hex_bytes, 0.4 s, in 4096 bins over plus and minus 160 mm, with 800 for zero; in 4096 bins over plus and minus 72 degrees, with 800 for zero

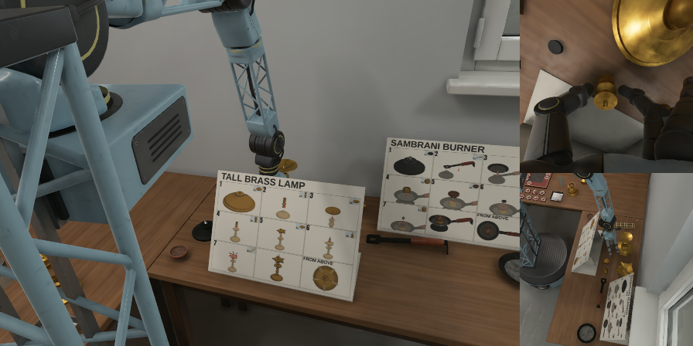R -15 760 1006, 0 100 -1, 98 0 21, 42, tips 0 -34 176, 30 125 157, 0 31 178, -30 125 157. Camera 805, -4 50 86, 100 7 0

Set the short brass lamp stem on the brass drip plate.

800800800800800800CE08008277FB8008008008007AD7FA800800800
